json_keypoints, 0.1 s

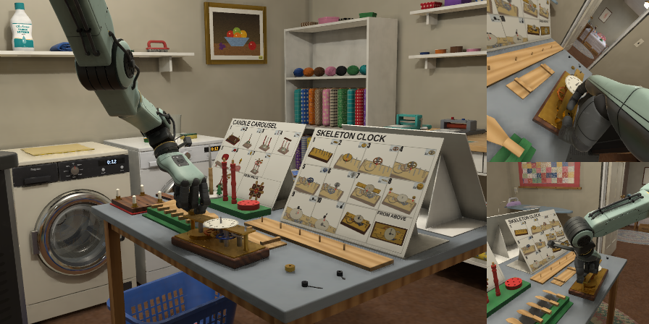R 568 97 75, 1 0 -100, -33 -94 0, 5, tips 22 39 128, 25 74 130, 8 52 77, -13 50 69. Base. Camera -456 -642 415, 86 49 -16, 49 -87 -3
{"arm": {"points": [566.8, 97.0, 194.9, 571.9, 108.9, 74.9, 563.6, 85.0, 74.8], "thumb": [22.0, 38.5, 127.8], "index": [24.8, 73.6, 130.4], "middle": [8.2, 52.4, 77.2], "ring": [-13.2, 49.9, 69.1]}, "base": [0.0, 0.0, 0.000]}

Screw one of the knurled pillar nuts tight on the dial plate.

{"arm": {"points": [567.1, 97.9, 192.8, 572.5, 107.0, 72.9, 564.0, 88.9, 72.8], "thumb": [23.9, 52.4, 121.9], "index": [26.8, 58.5, 122.4], "middle": [8.2, 54.4, 75.2], "ring": [-14.2, 50.9, 67.1]}, "base": [0.1, 0.0, 0.000]}
